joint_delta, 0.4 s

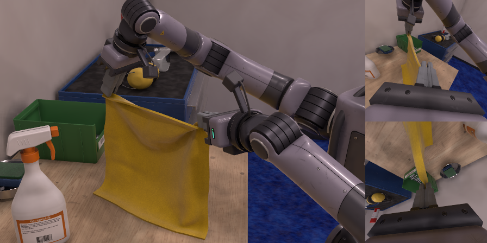R joints 130 69 -99 85 -111 115 -105, 421 -563 275, 15 -46 -87, 96 29 1, 4. L joints 90 -13 -69 73 -75 38 -22, 351 -300 277, -14 -95 -27, -99 15 -1, 3. Torso joints 354. Camera 828 255 629, -54 -72 -44, -80 60 1

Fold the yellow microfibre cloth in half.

R476643498651482484522502 L479503393596392382630497
